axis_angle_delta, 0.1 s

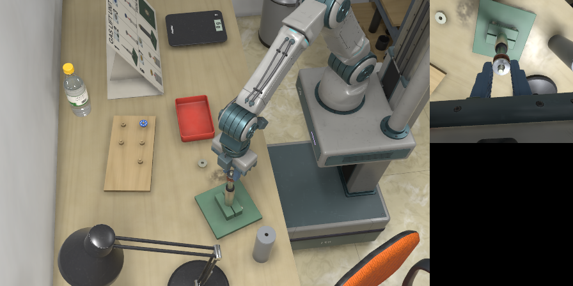R 475 333 220, 1 0 -100, -64 77 -1, 24. Camera 624 968 1341, -9 -54 -83, -99 13 2

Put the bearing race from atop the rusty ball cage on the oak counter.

position: 0.0 0.0 2.3; rotation: 0.18 0.97 0.14 0.2; gripper: 0.0
